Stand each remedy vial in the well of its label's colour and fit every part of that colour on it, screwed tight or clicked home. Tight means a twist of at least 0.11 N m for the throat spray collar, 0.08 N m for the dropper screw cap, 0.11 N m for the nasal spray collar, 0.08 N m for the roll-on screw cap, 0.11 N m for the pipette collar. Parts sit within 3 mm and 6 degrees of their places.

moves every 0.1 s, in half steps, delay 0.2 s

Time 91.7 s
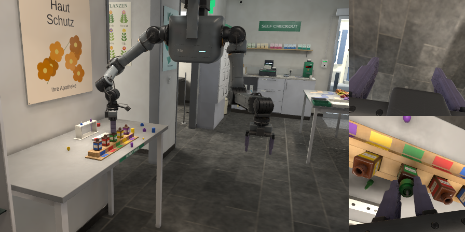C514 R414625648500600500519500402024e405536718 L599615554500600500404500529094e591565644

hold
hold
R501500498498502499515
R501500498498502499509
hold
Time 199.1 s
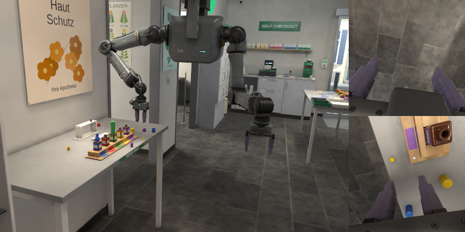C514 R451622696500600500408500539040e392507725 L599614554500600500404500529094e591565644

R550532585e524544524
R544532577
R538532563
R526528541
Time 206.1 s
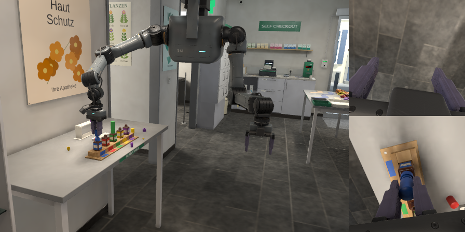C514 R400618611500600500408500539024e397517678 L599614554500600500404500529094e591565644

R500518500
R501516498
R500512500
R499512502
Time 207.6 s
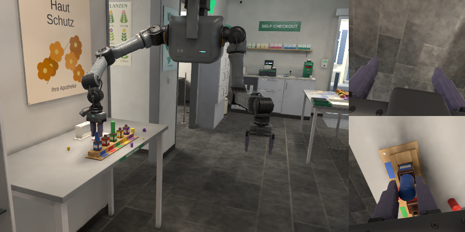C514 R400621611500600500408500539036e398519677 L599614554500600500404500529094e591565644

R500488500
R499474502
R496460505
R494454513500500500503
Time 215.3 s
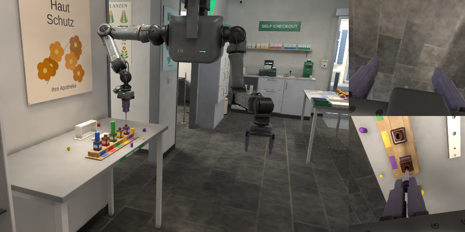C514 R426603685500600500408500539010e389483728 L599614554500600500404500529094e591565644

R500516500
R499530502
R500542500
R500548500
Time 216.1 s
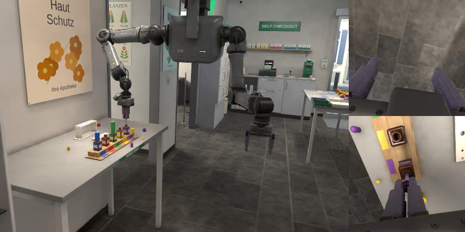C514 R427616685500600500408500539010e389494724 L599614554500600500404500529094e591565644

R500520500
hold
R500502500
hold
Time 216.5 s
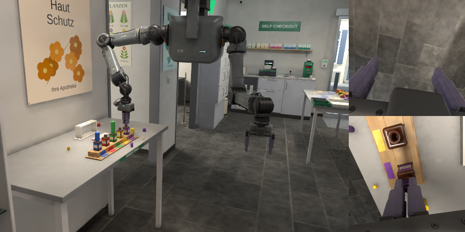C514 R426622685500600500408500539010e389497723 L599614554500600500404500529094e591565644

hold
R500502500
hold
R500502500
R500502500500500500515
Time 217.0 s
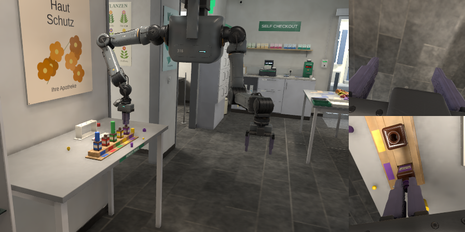C514 R426623685500600500408500539010e389498723 L599614554500600500404500529094e591565644

hold
hold
hold
R500502500
hold
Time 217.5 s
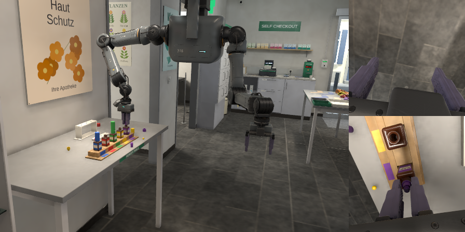C514 R426623685500600500408500539024e389498723 L599615554500600500404500529094e591565644

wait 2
R500488500500500500516
R499476502
R503464505
R507462512
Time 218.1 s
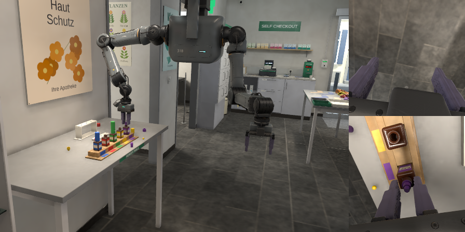C514 R427622685500600500408500539025e389497723 L599614554500600500404500529094e591565644

R518480532
R530504554
R542526572
R545538582
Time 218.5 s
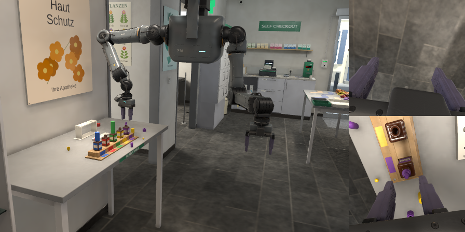C514 R429616690500600500408500539041e389491726 L599614554500600500404500529094e591565644

R548542585
R548542585
R548542585
R545542582e512554501
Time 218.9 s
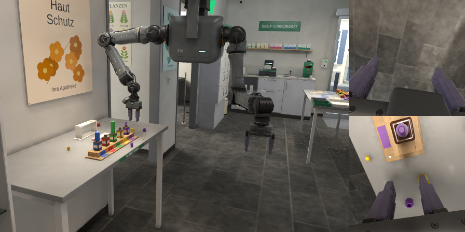C514 R438623706500600500408500539041e390495727 L599614554500600500404500529094e591565644

R543542575e516558503
R535540558
R523532542
R511524518
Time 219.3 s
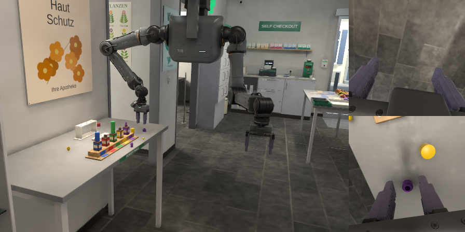C514 R448633723500600500408500539041e393507728 L599614554500600500404500529094e591565644

R503514505
hold
hold
hold
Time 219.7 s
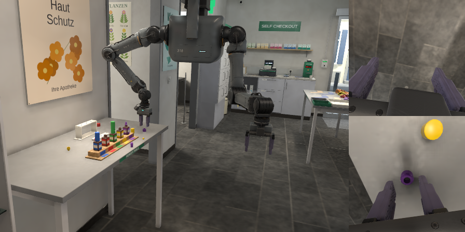C514 R452638729500600500408500539041e395514729 L599614554500600500404500529094e591565644

hold
R500510500
R500520500
R502532501
R500538500
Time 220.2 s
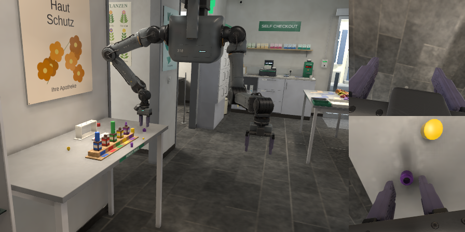C514 R451639729500600500408500539041e395514729 L599615554500600500404500529094e591565644

R501532498
R501518498
R500508500
hold
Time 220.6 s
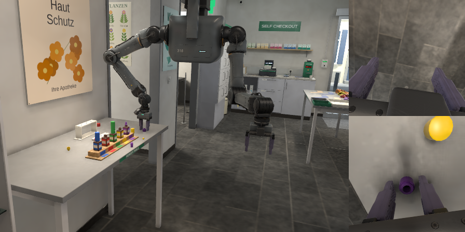C514 R452646729500600500408500539041e398519728 L599614554500600500404500529094e591565644

hold
R500500500500500500460
hold
hold
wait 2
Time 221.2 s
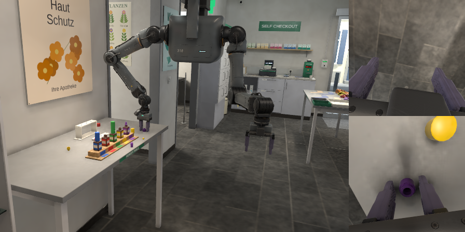C514 R452647729500600500408500539041e398520728 L599614554500600500404500529094e591565644

hold
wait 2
R497490495
R493478488500496500500
R483466472500480500500
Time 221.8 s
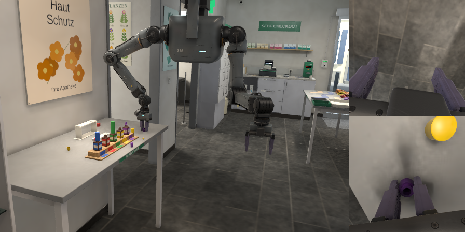C514 R452647729500600500408500539025e398520728 L599614554500600500404500529094e591565644

R475456455500462500500
R467450443501438498500
R461446433501418498500
R460446430500410500500
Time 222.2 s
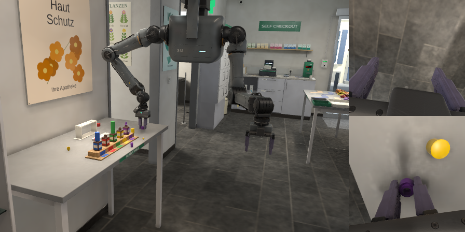C514 R448640723500600500403500525025e394513727 L599614554500600500404500529094e591565644

R460446430500408500500
R460446430500408500500
R460446428500408500500
R462446429500408500500
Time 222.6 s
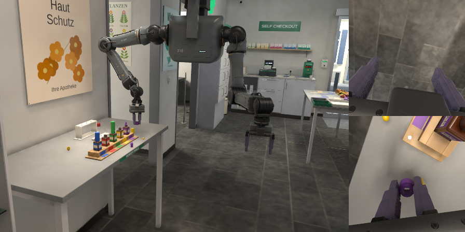C514 R440628708500600500409500459025e390499726 L599614554500600500404500529094e591565644

R461450433500412500500
R465462440502430501500
R471480450502452501500
R482510468500472500500
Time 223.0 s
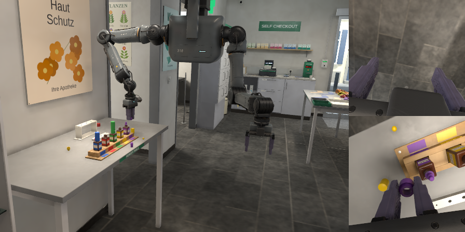C514 R431616693500600499456500410025e389490726 L599614554500600500404500529094e591565644

R492532485500486500500
R499534496
R501526498
R500514500
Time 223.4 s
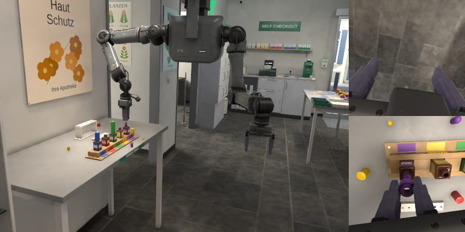C514 R426618685500600500481500402025e388494723 L599614554500600500404500529094e591565644

hold
R499500502
hold
hold
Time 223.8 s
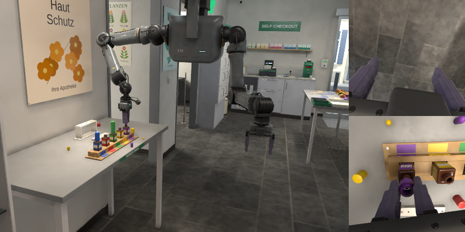C514 R427620685500600500480500402025e389496722 L599614554500600500404500529094e591565644

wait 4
R500504500
R501508498
R501510498
R500510500
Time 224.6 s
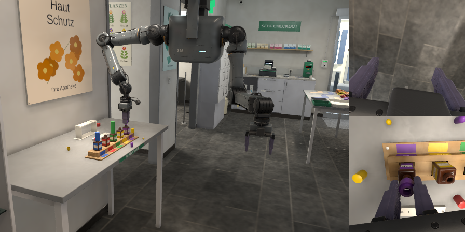C514 R427621685500600500480500402025e389496722 L599614554500600500404500529094e591565644

R499512502
R500512500
hold
R500504500
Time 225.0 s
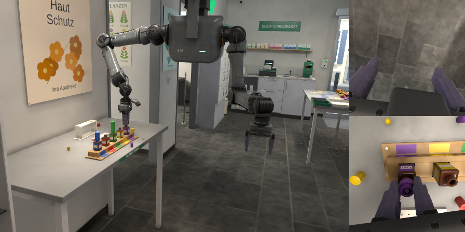C514 R426624685500600500480500402025e389498722 L599614554500600500404500529094e591565644

hold
hold
R500500500
R500498500
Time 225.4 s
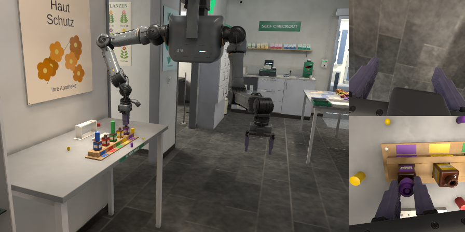C514 R427624685500600500480500402025e389498722 L599615554500600500404500529094e591565644

R500494500
R500492500
hold
R500498500
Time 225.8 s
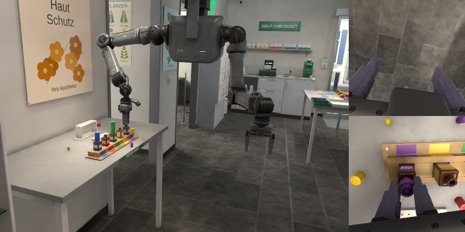C514 R427623685500600500480500402025e389498722 L599614554500600500404500529094e591565644

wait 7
R500502500
R500506500
R500508500
R500508500
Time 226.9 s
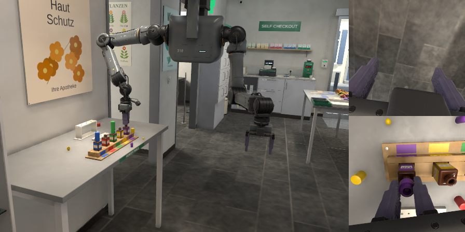C514 R426623685500600500480500402025e389497722 L599614554500600500404500529094e591565644

R500506500
hold
hold
hold
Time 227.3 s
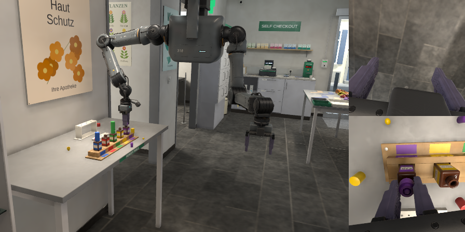C514 R427624685500600500480500402025e389498722 L599614554500600500404500529094e591565644

R498500499500536500500
R498502499500574500500
R500502500500596500500
R499504502499610502500
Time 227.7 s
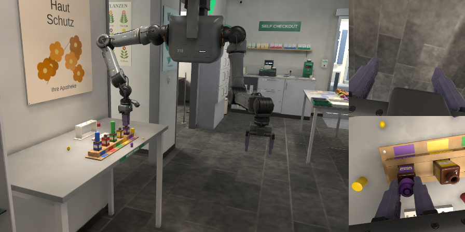C514 R427624685501600500454500411025e389498722 L599614554500600500404500529094e591565644

R499504502499614502500
R499502502500614500500
R499502502500616500500
R500502500500616500500
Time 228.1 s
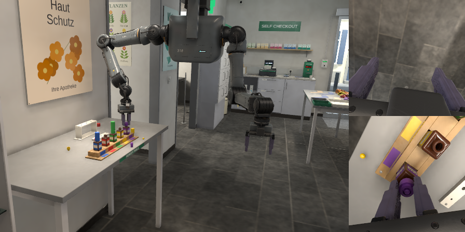C514 R427624685500600500406500465025e389499722 L599615554500600500404500529094e591565644

R500502500500614500500
R500502500500614500500
R500502500500616500500
R500502500500616500500
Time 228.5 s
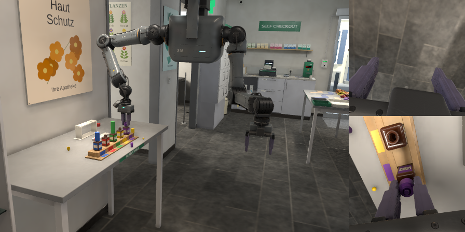C514 R427624685500600500419500559025e389499722 L599614554500600500404500529094e591565644

R500502500500614500500
R500502500500614500500
R500502500500616500500e497498495
R500502500500616500500
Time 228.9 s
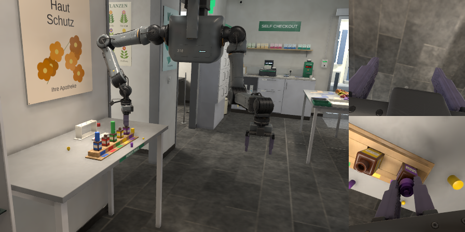C514 R426625685500600500483500599025e389499723 L599614554500600500404500529094e591565644

R500502500500614500500
R500502500500616500500
R500502500500616500500
R500502500500616500500
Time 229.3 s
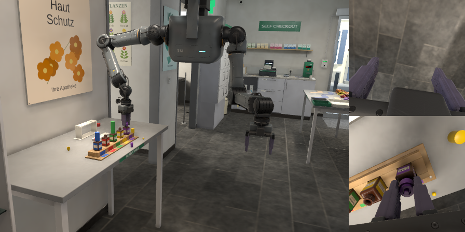C514 R427625685500600500565500576025e389499722 L599614554500600500404500529094e591565644

R500502500500614500500
R500502500500616500500
R498502499500616500500
R498502499500614500500
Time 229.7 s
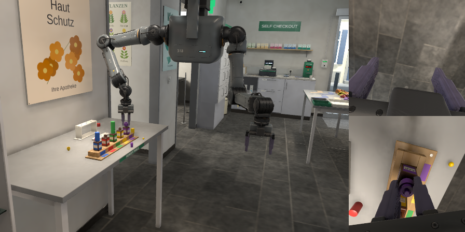C514 R427625685500600500600500498025e389499722 L599614554500600500404500529094e591565644

R498502499500614500500
R498502499500614500500
R498502499499604502500
R498502499499586502500
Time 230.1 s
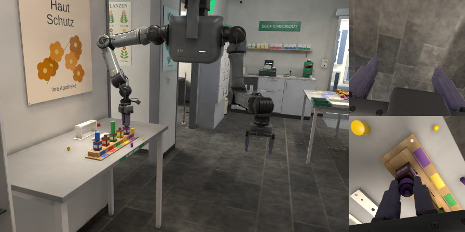C514 R427625685501600500553500415025e389499723 L599614554500600500404500529094e591565644

R498502499500550500500
hold
hold
hold
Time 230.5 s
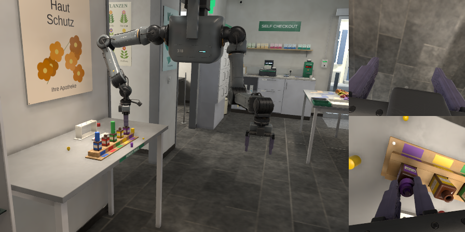C514 R427625685501600500515500401025e389499723 L599614554500600500404500529094e591565644

R500500500500500500500
hold
hold
hold
R500500500500500500514
R500500500500500500508
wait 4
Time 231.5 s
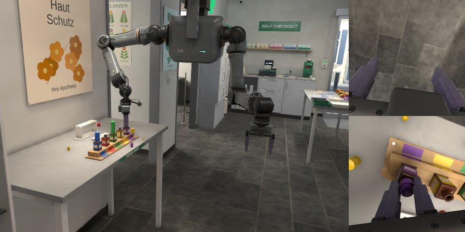C514 R427625685501600500515500401028e389499723 L599614554500600500404500529094e591565644

hold
hold
R500500500500486500500
R498502499500452500500
R498502499500420500500
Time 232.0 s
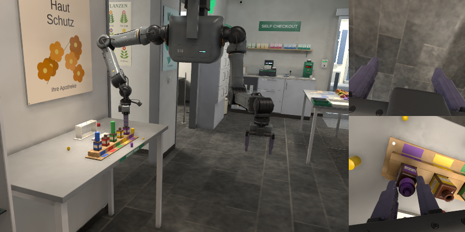C514 R427625685501600500515500401033e389499723 L599614554500600500404500529094e591565644

R500500500500398500500
R500500500499388502500
R500500500500384500500
R502500501500384500500
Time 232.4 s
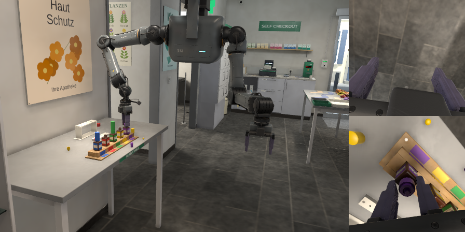C514 R426625685500600500572500431033e389500723 L599614554500600500404500529094e591565644

R500500500500384500500
R500500500500384500500
R500500500500384500500
R500500500500384500500
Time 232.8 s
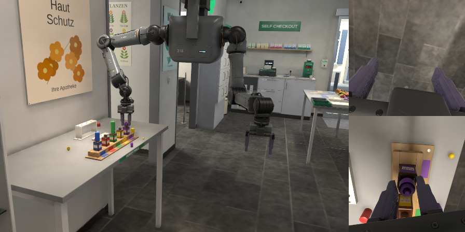C514 R427625685500600500600500501033e389500723 L599614554500600500404500529094e591565644

R500500500500384500500
R500500500500384500500
R502500501500384500500
R502500501500386500500
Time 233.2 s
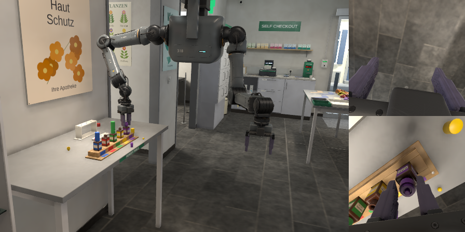C514 R426625685500600500562500578033e389500723 L599614554500600500404500529094e591565644

R500498500500386500500
R498498499498384499500
R498500499498384499500
R499500502500384500500
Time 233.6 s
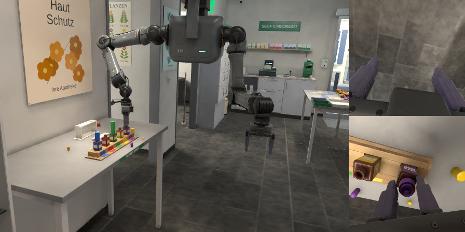C514 R427625685500600500479500598033e389500723 L599614554500600500404500529094e591565644

R500500500500384500500
R501500498500384500500
R500500500500384500500
R500500500500388500500
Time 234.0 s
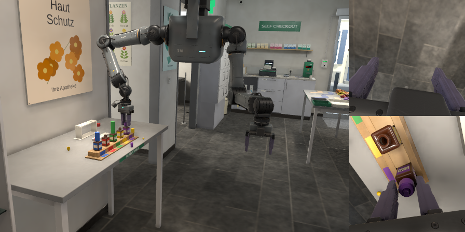C514 R426625685500600500411500546033e389499723 L599614554500600500404500529094e591565644

R500500500500400500500
R500500500500424500467
R500500500500460500500
hold
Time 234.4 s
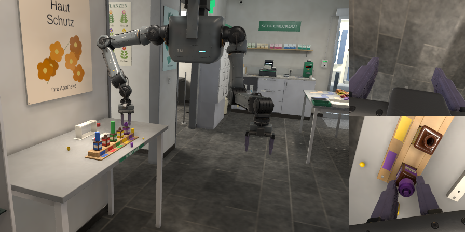C514 R426625685500600500406500465033e389500722 L599614554500600500404500529094e591565644

hold
hold
hold
R500500500500514500500
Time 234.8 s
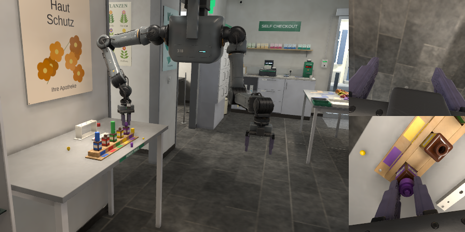C514 R427625685500600500414500449025e389500722 L599614554500600500404500529094e591565644

R500500500500548500500
R500500500500580500500
R500500500500600500500e497496495
R500500500500610500500
